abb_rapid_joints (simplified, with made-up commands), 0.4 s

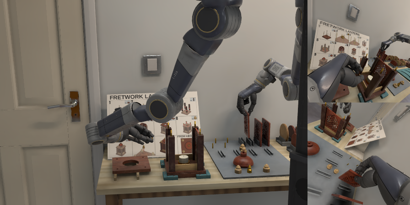R joints 37 35 -5 60 40 -91 -85, 510 -368 159, 0 0 -100, 59 81 0, 1, tips 15 39 124, 24 54 125, 6 55 125, -10 42 56, -22 41 51. L joints 21 39 11 23 62 -94 -60, 502 166 146, -36 -79 -49, -83 51 -22, 11, tips 15 -34 124, 21 -60 126, 4 -60 125, -12 -60 122, -28 -62 109. Torso joints 771. Base. Camera -661 887 581, 82 -53 -21, -54 -84 -3
T_ROB_R: MoveAbsJ [37.5,34.7,-5.1,59.8,39.9,-91.5,-85.2], v10, fine, tool0;
T_ROB_R: g_MoveTo 0.7;
T_ROB_R: Set_thumb [14.5,38.8,124.1];
T_ROB_R: Set_index [23.6,54.3,125.3];
T_ROB_R: Set_middle [6.0,54.7,125.1];
T_ROB_R: Set_ring [-10.2,42.3,55.7];
T_ROB_R: Set_little [-21.9,41.5,50.9];
T_ROB_L: MoveAbsJ [21.4,38.7,11.2,23.3,62.4,-94.4,-60.1], v10, fine, tool0;
T_ROB_L: g_MoveTo 10.9;
T_ROB_L: Set_thumb [15.1,-33.7,124.3];
T_ROB_L: Set_index [21.0,-59.7,125.8];
T_ROB_L: Set_middle [4.1,-59.6,125.1];
T_ROB_L: Set_ring [-12.5,-60.2,121.8];
T_ROB_L: Set_little [-27.8,-62.4,109.4];
Set_torso [770.6];
Set_base [0.0,0.0,0.0];

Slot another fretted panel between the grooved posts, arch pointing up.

T_ROB_R: MoveAbsJ [28.0,22.4,-5.1,83.9,33.3,-85.0,-55.7], v300, fine, tool0;
T_ROB_R: g_MoveTo 0.0;
T_ROB_R: Set_thumb [17.6,57.8,116.3];
T_ROB_R: Set_index [21.5,44.8,121.4];
T_ROB_R: Set_middle [5.5,45.9,121.0];
T_ROB_R: Set_ring [-10.8,42.8,55.3];
T_ROB_R: Set_little [-21.4,41.1,51.7];
T_ROB_L: g_MoveTo 10.5;
T_ROB_L: Set_thumb [15.2,-33.8,124.3];
T_ROB_L: Set_index [21.0,-59.6,125.8];
T_ROB_L: Set_middle [4.1,-59.2,125.6];
Set_base [-0.1,0.0,0.0];
